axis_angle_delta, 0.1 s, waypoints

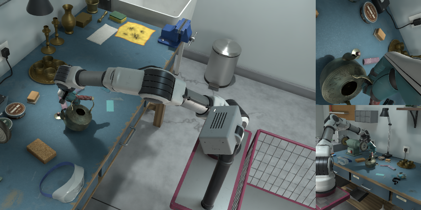R 900 20 138, -42 -42 -80, 91 -19 -37, 0, tips 16 45 122, 21 51 126, 7 47 124, -12 49 120. Camera 286 998 1242, 19 -70 -69, -92 -36 12

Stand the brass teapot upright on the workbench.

position: -4.1 3.2 0.7; rotation: -0.03 0.03 1.00 13.3; thumb: 0.5 3.3 -2.0; index: -0.2 -2.5 -1.3; middle: -0.3 -0.9 -0.5; ring: 0.0 -0.2 -0.1
